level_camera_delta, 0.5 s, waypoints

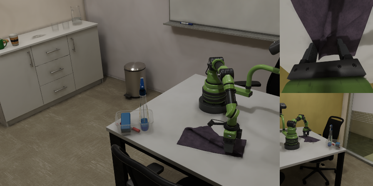R 373 930 1215, 0 100 0, 40 0 92, 59. Camera 960, -3 46 89, 100 6 0

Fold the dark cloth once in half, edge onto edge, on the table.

R497444509500504500497
